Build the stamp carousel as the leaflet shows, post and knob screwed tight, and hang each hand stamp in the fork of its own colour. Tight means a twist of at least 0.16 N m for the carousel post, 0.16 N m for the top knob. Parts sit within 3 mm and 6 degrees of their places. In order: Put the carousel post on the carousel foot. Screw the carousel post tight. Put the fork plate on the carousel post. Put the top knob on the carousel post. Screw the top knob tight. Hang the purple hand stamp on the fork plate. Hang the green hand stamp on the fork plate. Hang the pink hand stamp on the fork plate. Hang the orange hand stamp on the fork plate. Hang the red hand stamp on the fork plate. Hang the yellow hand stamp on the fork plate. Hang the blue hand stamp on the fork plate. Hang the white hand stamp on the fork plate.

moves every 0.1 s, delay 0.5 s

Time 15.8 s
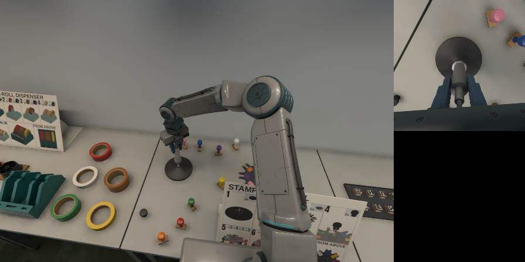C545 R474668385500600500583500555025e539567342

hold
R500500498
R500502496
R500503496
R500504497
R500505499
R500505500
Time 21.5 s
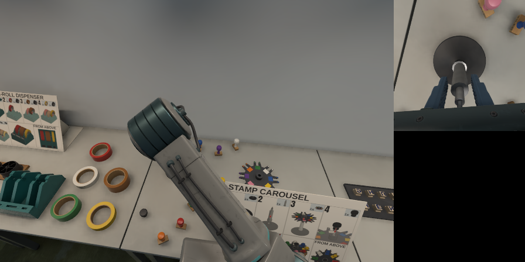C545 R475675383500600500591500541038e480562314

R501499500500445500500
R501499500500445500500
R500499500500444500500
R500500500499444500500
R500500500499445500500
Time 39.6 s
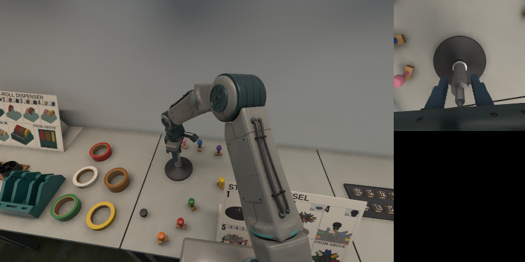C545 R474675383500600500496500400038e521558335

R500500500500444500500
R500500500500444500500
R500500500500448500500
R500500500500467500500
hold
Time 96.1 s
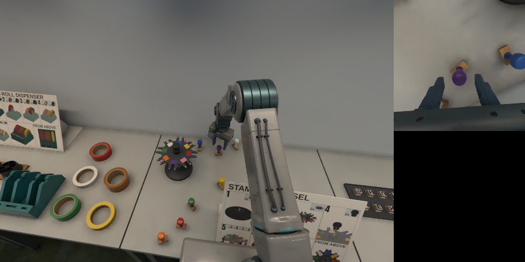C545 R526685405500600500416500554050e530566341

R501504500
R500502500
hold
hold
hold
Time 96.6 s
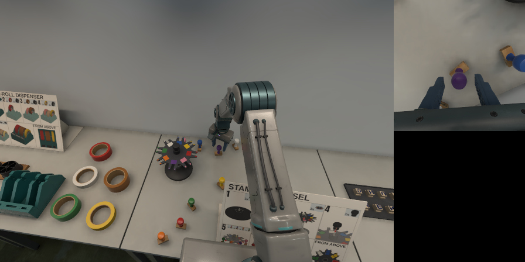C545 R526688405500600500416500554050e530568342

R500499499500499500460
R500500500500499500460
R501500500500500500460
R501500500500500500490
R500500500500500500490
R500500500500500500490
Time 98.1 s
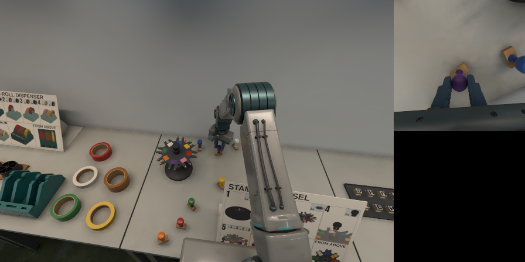C545 R526688405500600500416500554025e530568343

R478479460500504500500
R476480455500504499500
R476481455499504499500
R475482455499505500500
R473483455499505500500
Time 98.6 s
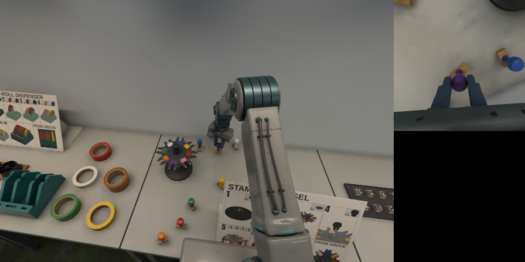C545 R523678400499600500417499555025e528557335

R470485456500505500500
R467487458500504500500
R464490462499504500500
R460493465499505500500
R455495472500505500500
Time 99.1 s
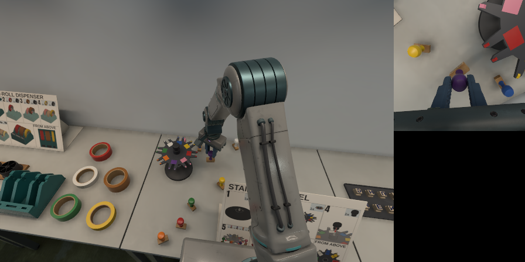C545 R510668377500600500421500562025e520541319

R452497480500504500500
R454499490
R460502497500501501500
R472503501500501501500
R483502503
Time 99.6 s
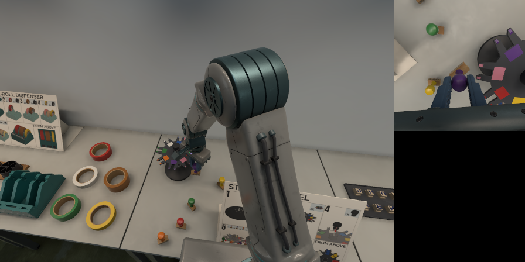C545 R491663357500600500427500568025e510535305

R492501503
hold
R500499500
hold
hold
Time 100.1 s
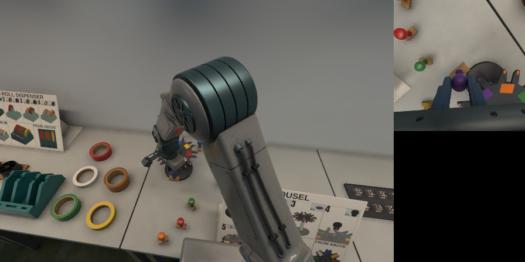C545 R471663354500600500430500571025e501538304

hold
R501500507
R502500514
R503500518
R503501518
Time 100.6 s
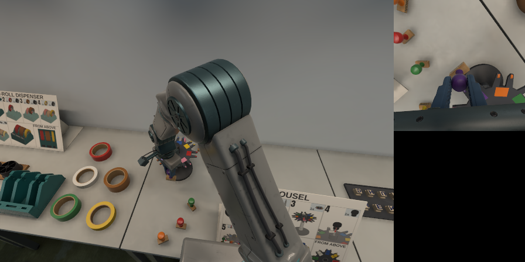C545 R470663354500600500430500571025e500538304

R502502516
R502503513
R501505508
R501505505
R501504502
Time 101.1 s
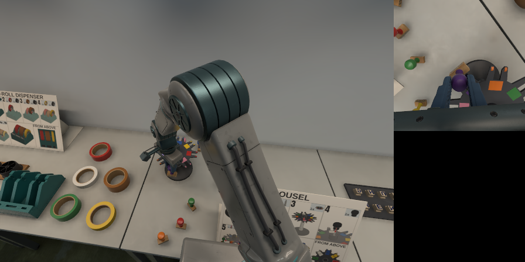C545 R471664362500600500430500571025e501540308

R501503500
R500502500
hold
R500500500
hold
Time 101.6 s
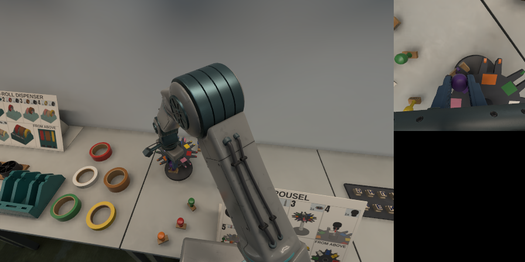C545 R471666365500600500430500571025e500543311

hold
R500500500500499500515
hold
R500500500500500500500
hold
hold
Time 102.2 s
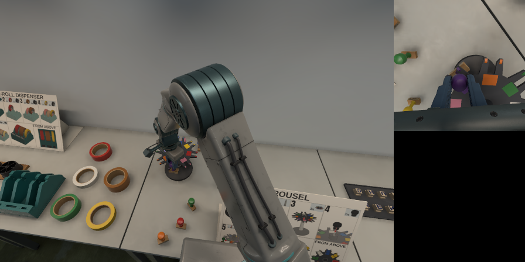C545 R471666365500600500430500571025e500543311

hold
R500490500
R501481499500498500500
R503476494500494500500
R506480488500488500510
R511491477500478500500
R517504467500469500500
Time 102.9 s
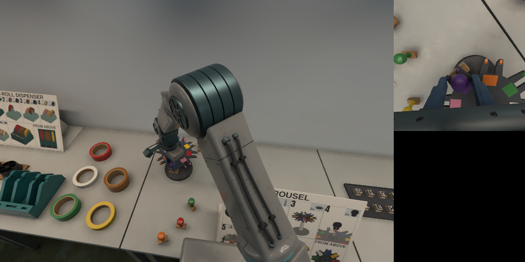C545 R471666365500600500429500571040e500543311

R522517463500464500500
R524526464499463500500
R524532467499462499500
R524534468500463499500
R522533471500469500500
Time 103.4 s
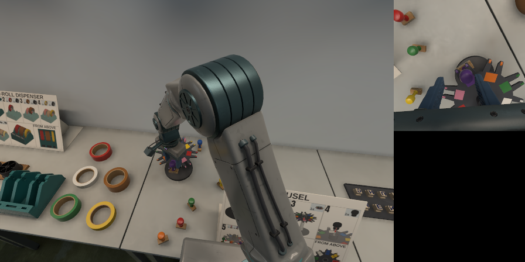C545 R476658356500600500411499546050e507535304

R518530477500477500500
R511524486500488500500
R504516493500495500500
R502508498
hold
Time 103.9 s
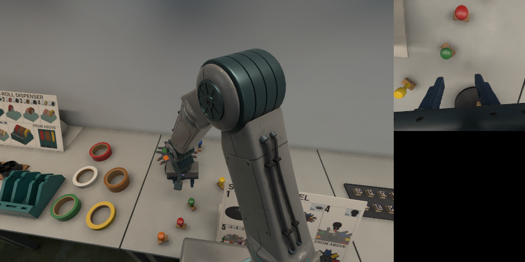C545 R488674338500600500402500482050e511536308

hold
hold
hold
hold
R500501500
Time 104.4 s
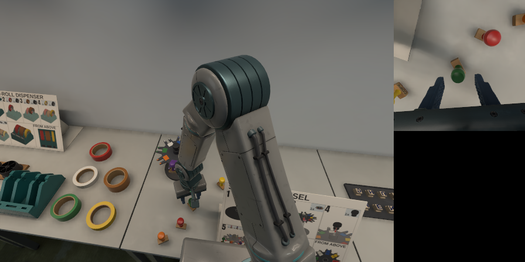C545 R491682334500600500405500470050e509540312

R500503500
R500505500
R501506500
R501506500
R501506500
R500506500
R500506499
R500506499
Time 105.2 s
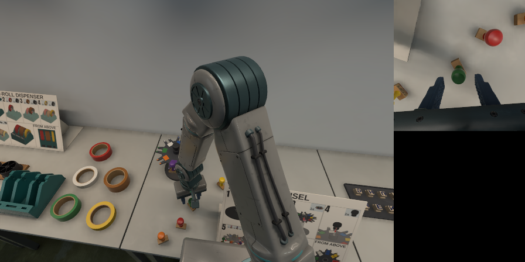C545 R491684335500600500404500470050e508541314

R501506500
R501505500
R501503500
hold
R500500500
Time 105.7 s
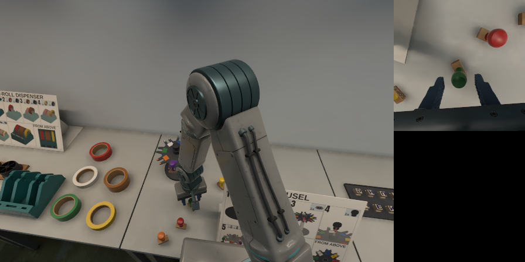C545 R491687334500600500404500470050e506543316

hold
R500500500500500500460
R500500500500500500460
R500500500500500500470
hold
hold
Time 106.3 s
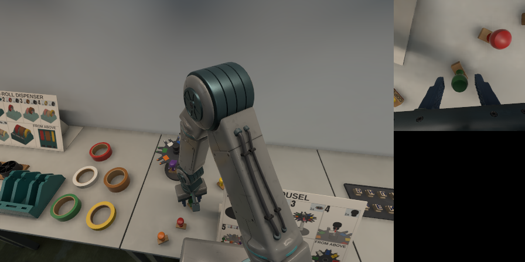C545 R491688334500600500404500470050e505545316

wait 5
R500490500
R499480501500501500500
R491474506500504500500
R481474513499508500500
R469477521499513500500
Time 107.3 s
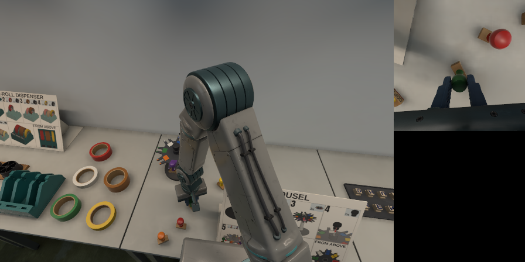C545 R491688334500600500404500470026e505545316

R460479527500517500500
R455479529501519500500
R454479528500519500500
R454481528500520501500
R455483531500520501500
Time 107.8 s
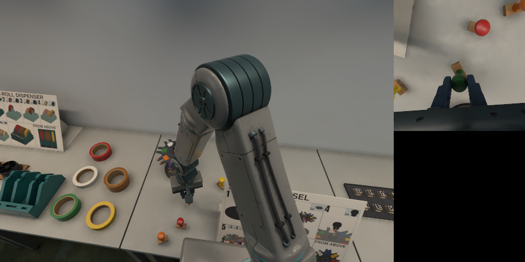C545 R484677340500600499402500481026e508538310

R457487534501520500500
R460490539501520500500
R466493545500519500500
R475495549500518500500
R487498548501514501500
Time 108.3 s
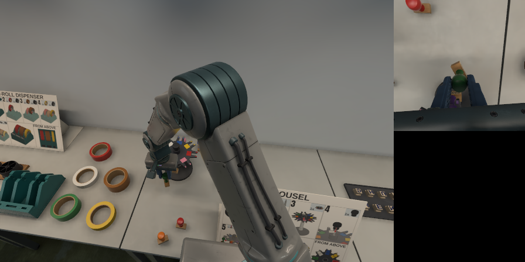C545 R460666355500600499401500517026e498543309

R495500543501508501500
R501501531501504501500
R503502519
R502501508
hold
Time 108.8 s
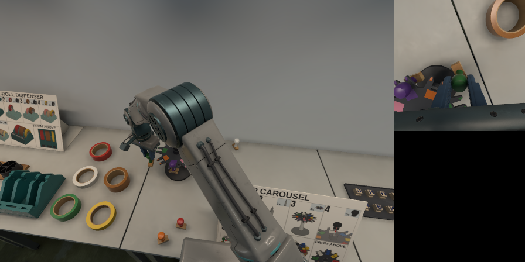C545 R445663380500600500413500549026e488557318

hold
hold
R507499499
R514499498
R518499497
